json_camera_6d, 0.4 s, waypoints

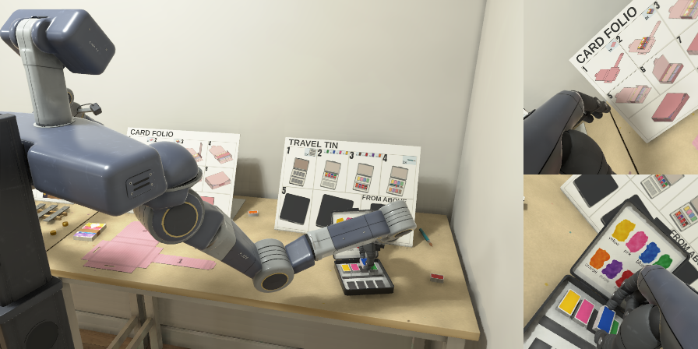R 276 229 1181, 1 88 47, -9 -47 88, 16, tips 15 25 124, 15 68 125, 6 44 66, -10 42 59, -22 41 53. L -518 -66 1406, 2 93 37, -30 36 -89, 96, tips 15 12 123, 21 -106 124, 4 -106 125, -13 -107 122, -28 -104 102. Base. Camera 695, -2 -93 -37
{"right": {"position": [0.276, 0.229, 1.181], "rotation": [-0.996, 0.048, -0.076, -0.090, -0.471, 0.878], "gripper": 0.016, "thumb": [0.015, 0.025, 0.124], "index": [0.015, 0.068, 0.125], "middle": [0.006, 0.044, 0.066], "ring": [-0.010, 0.042, 0.059], "little": [-0.022, 0.041, 0.053]}, "left": {"position": [-0.518, -0.066, 1.406], "rotation": [0.954, 0.095, -0.283, -0.298, 0.356, -0.885], "gripper": 0.096, "thumb": [0.015, 0.012, 0.123], "index": [0.021, -0.106, 0.124], "middle": [0.004, -0.106, 0.125], "ring": [-0.013, -0.107, 0.122], "little": [-0.028, -0.104, 0.102]}, "base": [0.000, 0.000, 0.000]}

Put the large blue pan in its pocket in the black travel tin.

{"right": {"position": [0.276, 0.230, 1.182], "rotation": [-0.997, 0.044, -0.069, -0.081, -0.470, 0.879], "gripper": 0.001, "thumb": [0.016, 0.037, 0.121], "index": [0.016, 0.056, 0.122], "middle": [0.006, 0.045, 0.063], "ring": [-0.010, 0.043, 0.056], "little": [-0.022, 0.042, 0.052]}, "left": {"position": [-0.518, -0.065, 1.406], "rotation": [0.954, 0.094, -0.284, -0.298, 0.356, -0.885], "gripper": 0.096, "thumb": [0.015, 0.012, 0.123], "index": [0.021, -0.106, 0.124], "middle": [0.004, -0.106, 0.125], "ring": [-0.013, -0.107, 0.122], "little": [-0.028, -0.104, 0.102]}, "base": [0.000, 0.000, 0.000]}
